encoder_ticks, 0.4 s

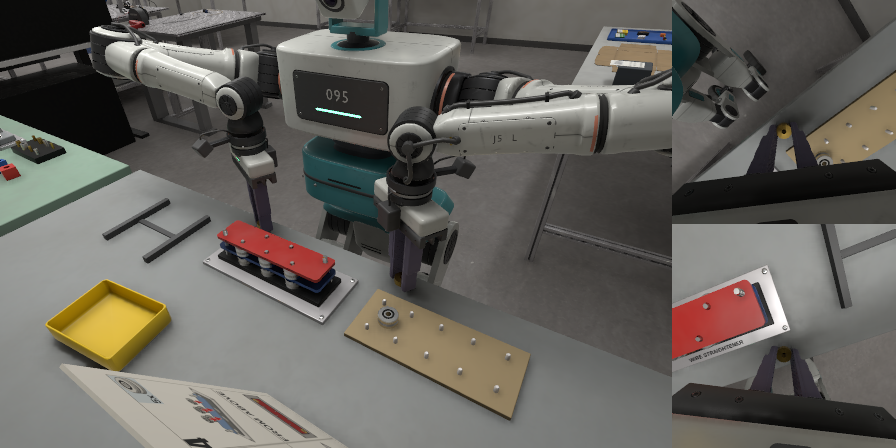R joints 110 36 -101 136 -78 79 -54, 282 -111 17, 1 0 -100, -49 -87 0, 25. L joints 121 59 -114 141 102 -80 46, 287 209 17, 0 -1 -100, 53 85 0, 25. Torso joints 267. Base. Camera 741 391 492, -66 -46 -60, -54 84 -5
3303,2456,897,3593,1159,2948,1439,25,3419,2714,754,3653,3209,1143,2574,25,267,0,0,2048

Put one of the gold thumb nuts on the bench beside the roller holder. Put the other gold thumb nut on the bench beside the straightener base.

3303,2456,897,3593,1159,2948,1438,46,3419,2714,754,3654,3209,1143,2575,46,267,0,0,2048
